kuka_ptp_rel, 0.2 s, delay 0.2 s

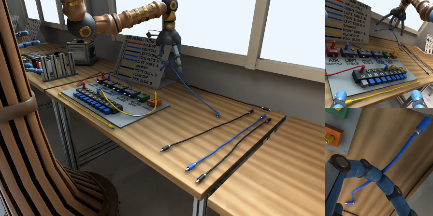R joints -58 25 71 97 -24 -104 3, 619 -190 184, 0 0 -100, 94 -34 0, 0, tips 0 -8 164, 121 0 174, 0 9 164, -121 0 174. L joints 13 -56 33 98 126 -90 34, 123 298 244, 84 -55 1, -19 -26 95, 195, tips 0 110 179, 110 0 179, 0 -109 179, -109 0 179. Torso joints 622. Camera -220 -1006 505, 63 64 -44, 72 -70 0

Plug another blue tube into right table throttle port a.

R: PTP_REL {A1 2.72, A2 2.06, A3 1.60, A4 -2.09, A5 -1.91, A6 1.62, A7 3.53}
R: GRIP(0.5)
L: PTP_REL {A1 -0.01, A2 0.04, A3 -0.01, A4 -0.09, A5 -0.02, A6 -0.01, A7 -0.05}
